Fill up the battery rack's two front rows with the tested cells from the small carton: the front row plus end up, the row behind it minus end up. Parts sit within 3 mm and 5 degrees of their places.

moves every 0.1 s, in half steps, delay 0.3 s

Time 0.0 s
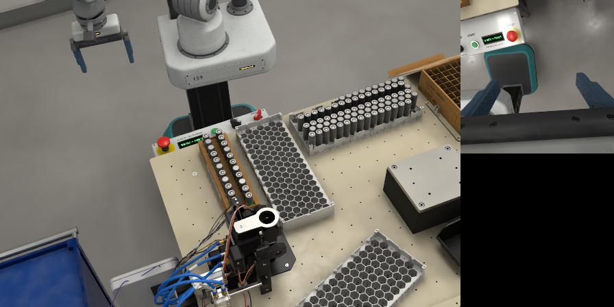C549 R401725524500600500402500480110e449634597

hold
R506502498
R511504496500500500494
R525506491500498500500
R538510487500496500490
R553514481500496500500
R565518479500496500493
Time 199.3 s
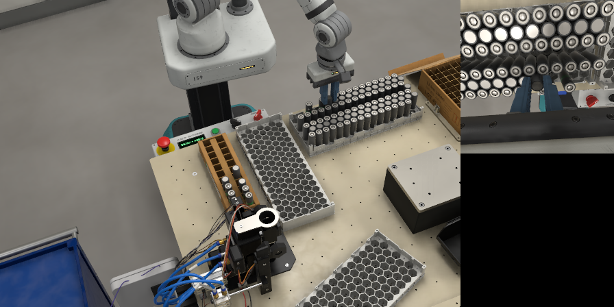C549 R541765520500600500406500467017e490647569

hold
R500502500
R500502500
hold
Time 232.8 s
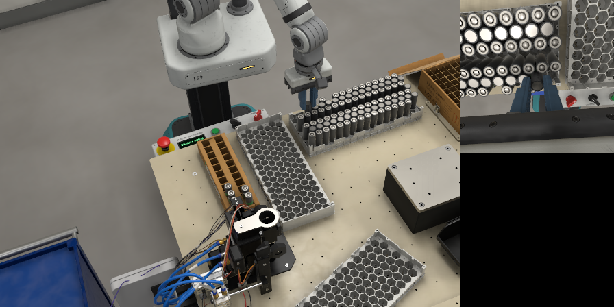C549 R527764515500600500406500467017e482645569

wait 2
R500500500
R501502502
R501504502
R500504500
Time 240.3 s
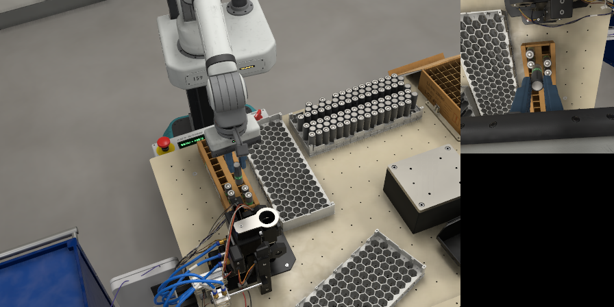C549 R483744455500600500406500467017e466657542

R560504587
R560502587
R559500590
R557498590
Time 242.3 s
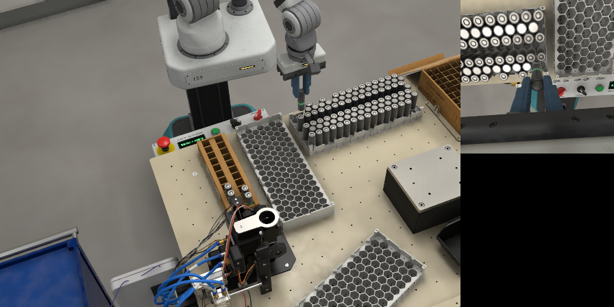C549 R522752513500600500406500467017e476641575

R500500500
R500502500
R500508500
R499514498
R499520498
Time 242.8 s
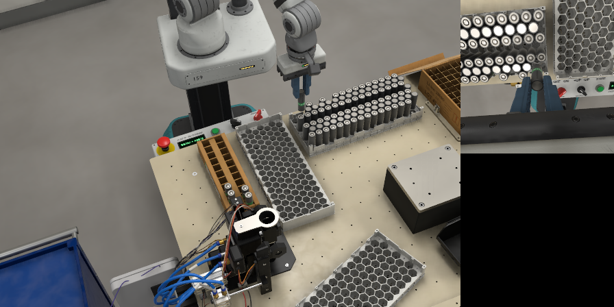C549 R522752513500600500406500467017e476641574

R500526500
R501528502
R503526501
R500524500
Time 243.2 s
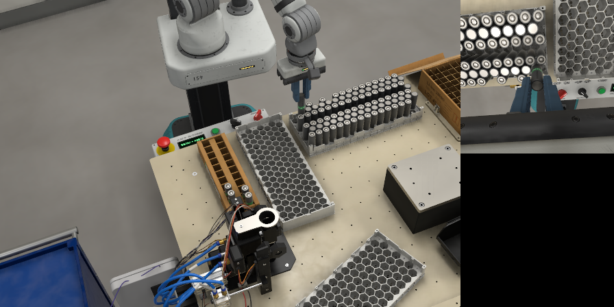C549 R522756513500600500406500467017e477642572

R500522500
R500518500
R502512499
R499508498
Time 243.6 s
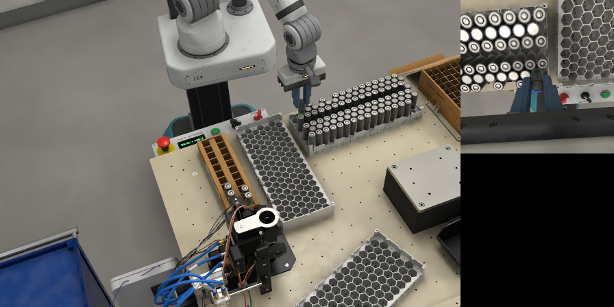C549 R522762513500600500406500466017e479644570

R499506498
hold
hold
hold
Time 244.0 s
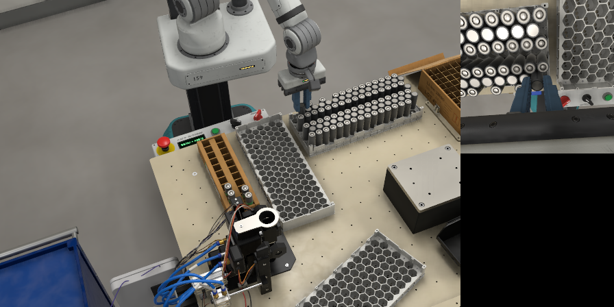C549 R522764513500600500406500466017e480644569

R501500502
R499502503
R498502501
R499502498
R502504499
R500506500
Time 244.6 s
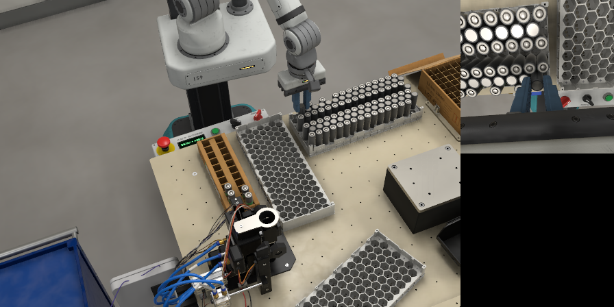C549 R522765513500600500406500466017e480644568

R500506500
R500504500
R500504500
R500504500
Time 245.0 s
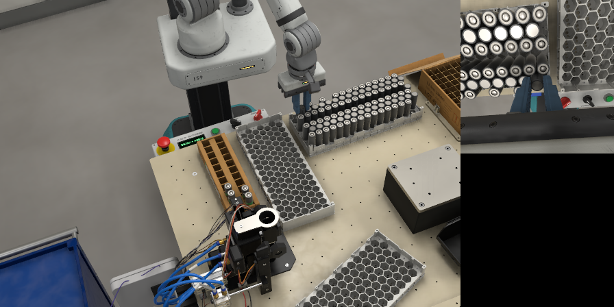C549 R522766513500600500406500466017e481645568

hold
hold
R500500500500500500515
R500500500500500500509
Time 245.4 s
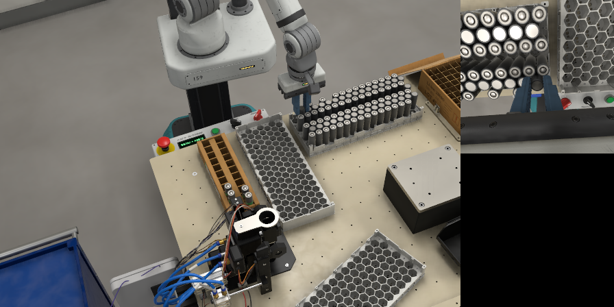C549 R522767513500600500406500466017e481645567

hold
hold
hold
hold
hold
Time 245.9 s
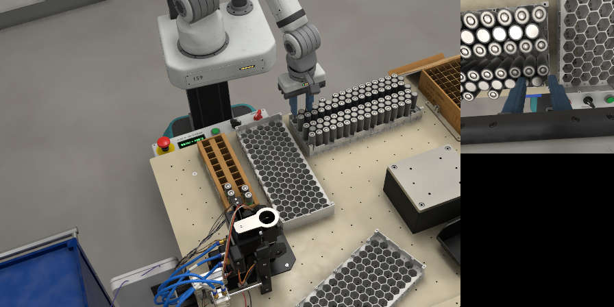C549 R522767513500600500406500467028e481645567

hold
R500494500
R499484498
R497472497
R493464492
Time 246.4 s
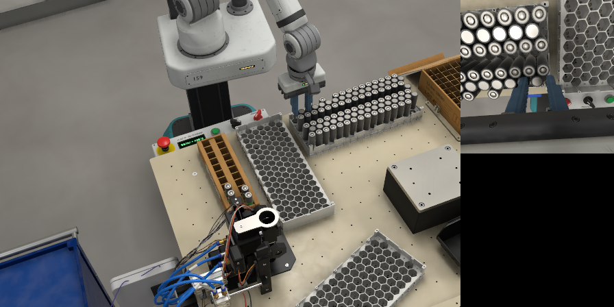C549 R522767513500600500406500466026e481645567

R480466479
R468474463
R454484446
R446494436
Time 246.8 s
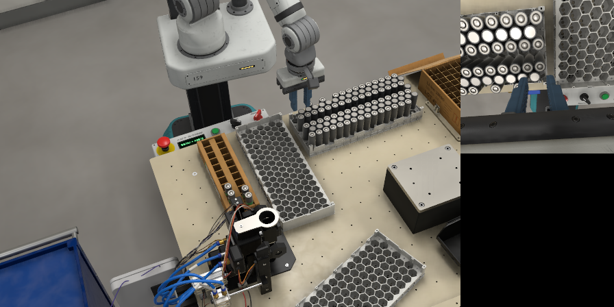C549 R520760511500600500406500466026e478643570

R440500432
R439500428
R437498424
R436498425
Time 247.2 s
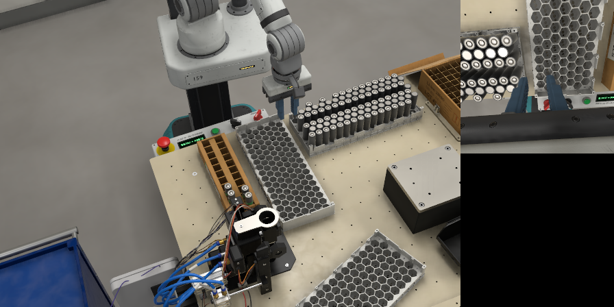C549 R509758498500600501406500466026e474645564

R433500424
R433502424
R439502428
R445502433
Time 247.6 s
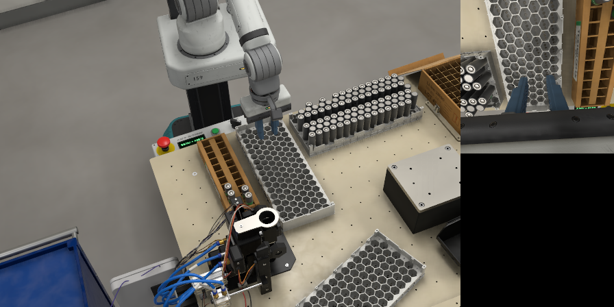C549 R495758481500600501406500466026e470648555

R448502438
R452504441
R455508446
R461512454
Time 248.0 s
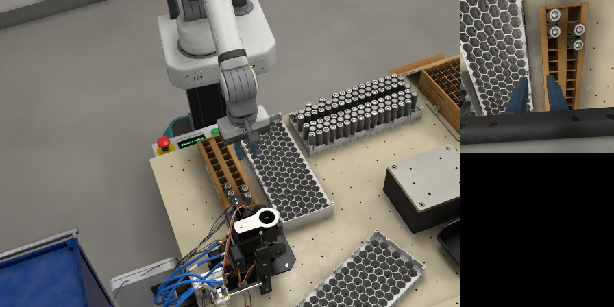C549 R484758468500600501406500467026e467652548

R468522464
R479530476
R489532487
R497532497
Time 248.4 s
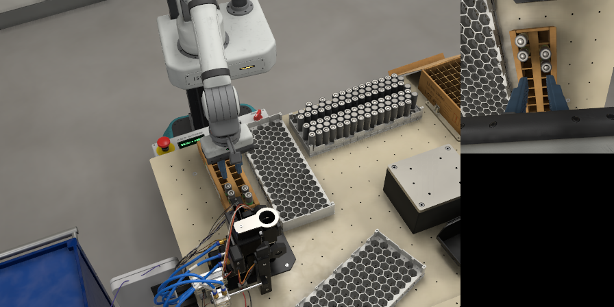C549 R475760457500600501406500466026e463658539

R501526502
R500522500
R500514500
R498508501
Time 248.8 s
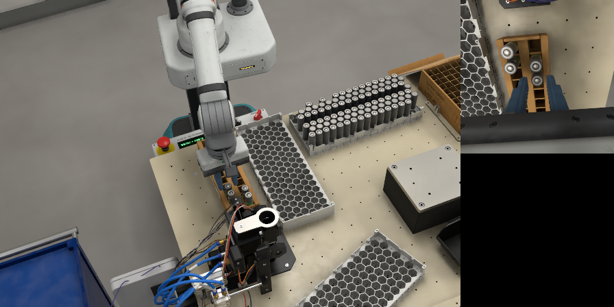C549 R473768455500600500406500467026e463662534

hold
R500500500
R500500500500500500474
hold
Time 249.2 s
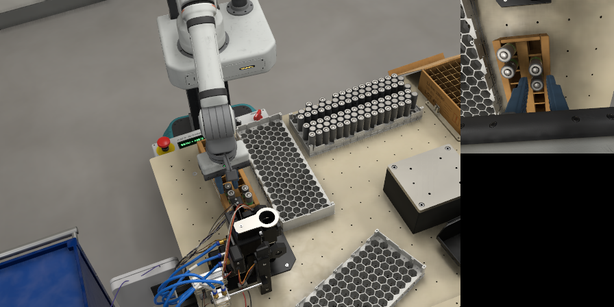C549 R473770455500600500406500467026e463663534

hold
hold
hold
hold
hold
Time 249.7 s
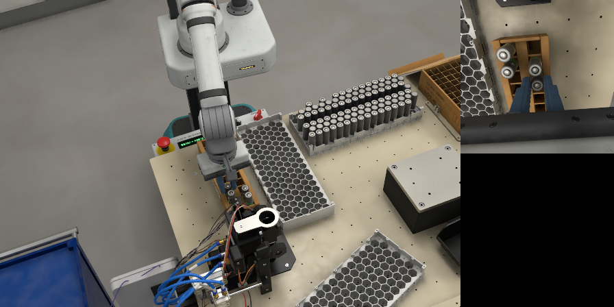C549 R473770455500600500406500466017e463663534

hold
R500492500
R500482500
R500466500
R501452502
R503440501
R503432501
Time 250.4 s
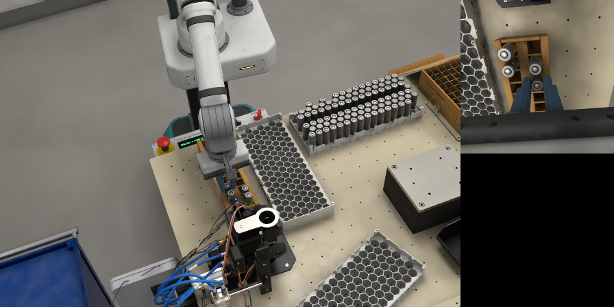C549 R473768455500600500406500467017e463663534

R503434503
R505440509
R520452521
R535462534
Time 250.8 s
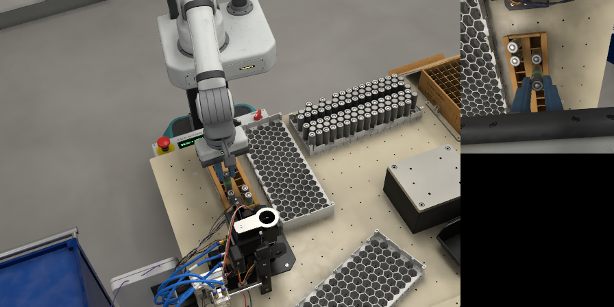C549 R473754455500600500406500467017e462657540

R552478552
R563490565
R569496571
R570498573
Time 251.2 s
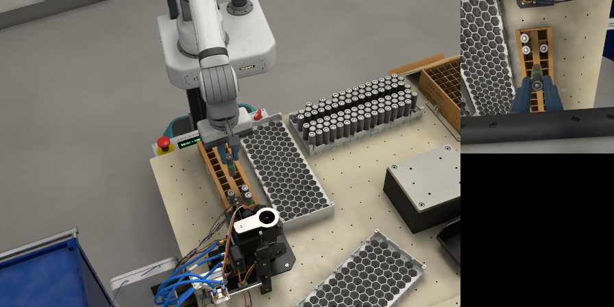C549 R479745460499600500406500467017e464652547

R570500573
R570500573
R571502575
R571502575
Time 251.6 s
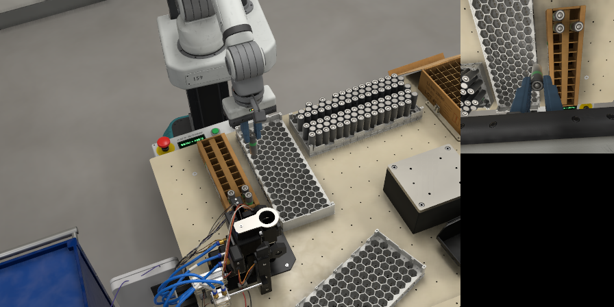C549 R492744474499600500406499467017e468648555

R573500574
R573498574
R572500572
R571502568
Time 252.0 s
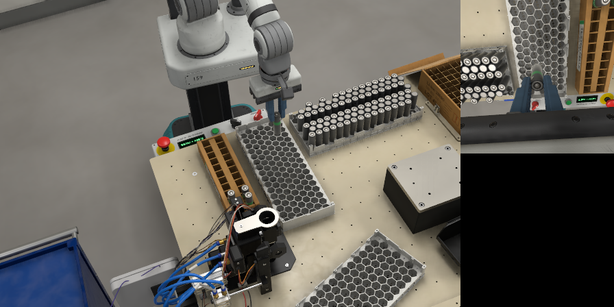C549 R509745492499600500406499467017e473643567

R567502563
R562502561
R553502555
R547502549
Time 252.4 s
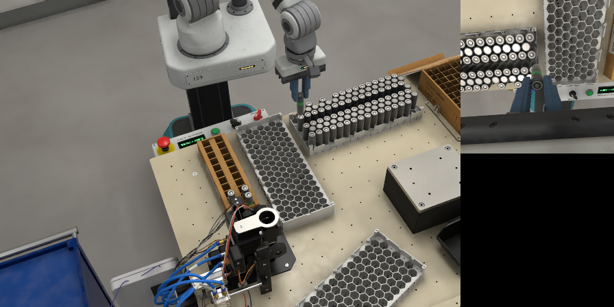C549 R522745505499600500406499467017e476642572

R541502545
R538504542
R532510531
R524518521
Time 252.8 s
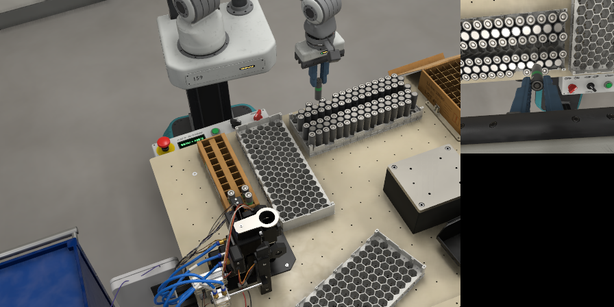C549 R535746519499600500406499467017e480641577

R512520511
R504520505
R498514501
R497510499
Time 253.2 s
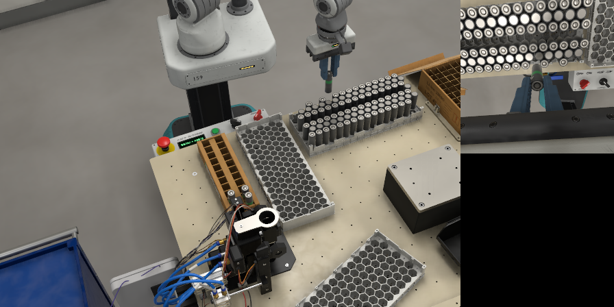C549 R541748524499600500406500466017e482642578

hold
hold
hold
R500502500
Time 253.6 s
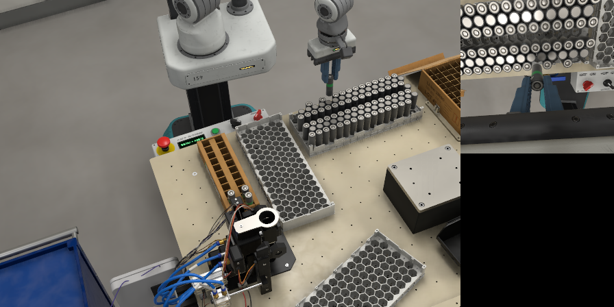C549 R542752525500600500406500466017e484643577

R500504500
R500510500
R500514500
R500520500
R500522500
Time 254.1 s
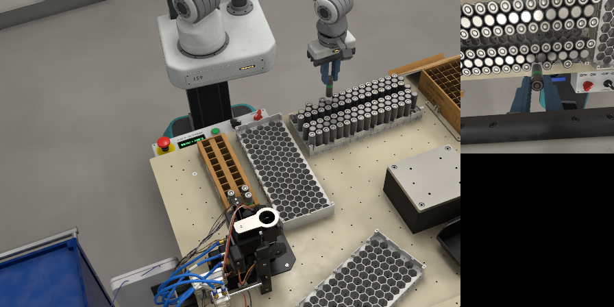C549 R542753525500600500406500466017e484643576

R500526500
R500528500
R498526501
R500522500
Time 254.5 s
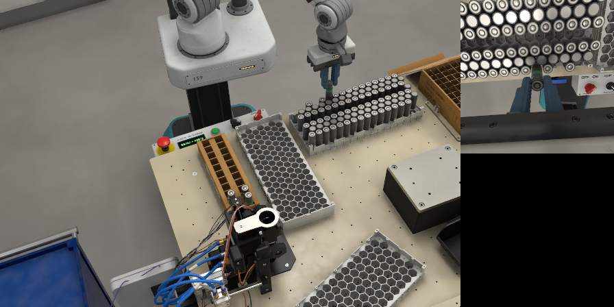C549 R542758525500600500406500466017e486644575

R500518500
R500514500
R500510500
R500506500
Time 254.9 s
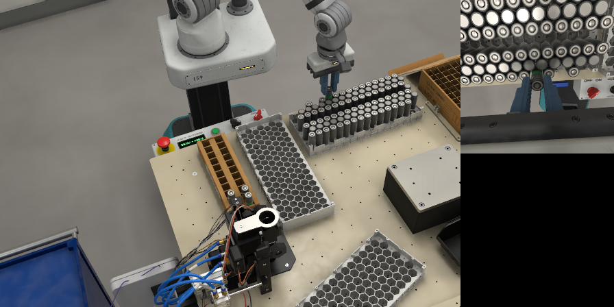C549 R541762525500600500406500466017e488645573

hold
hold
hold
R500500500
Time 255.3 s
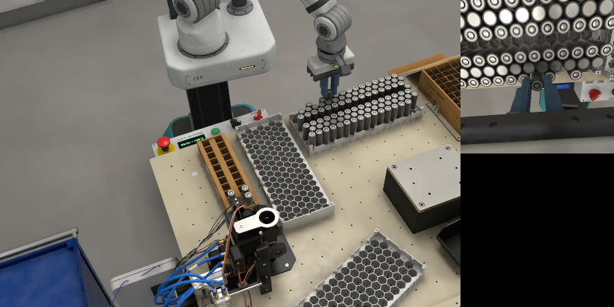C549 R542764525500600500406500466017e489646572

hold
R500502500
R500504500
R500504500
R500504500
R500504500
R500504500
